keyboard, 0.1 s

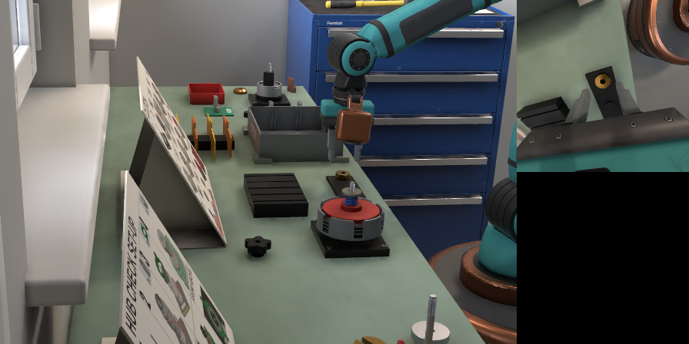R 207 611 1795, 0 100 -2, 100 0 6, 46. Base. Camera 676, 1 34 94, 100 -3 0

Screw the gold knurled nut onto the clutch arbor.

> w1
